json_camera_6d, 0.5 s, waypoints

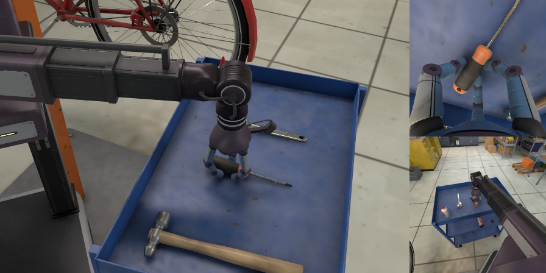R 54 78 1048, -1 73 69, -28 66 -70, 32, tips 0 -32 146, 17 10 146, -16 10 146. Camera 1591, 1 -73 -68
{"arm": {"position": [0.054, 0.078, 1.048], "rotation": [0.960, 0.198, -0.199, -0.280, 0.657, -0.700], "gripper": 0.032, "thumb": [0.000, -0.032, 0.146], "index": [0.017, 0.010, 0.146], "middle": [-0.016, 0.010, 0.146]}}

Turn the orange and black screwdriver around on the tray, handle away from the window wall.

{"arm": {"position": [0.054, 0.078, 1.048], "rotation": [0.960, 0.198, -0.199, -0.280, 0.657, -0.700], "gripper": 0.004, "thumb": [0.000, -0.003, 0.137], "index": [-0.015, -0.007, 0.126], "middle": [0.014, -0.008, 0.126]}}
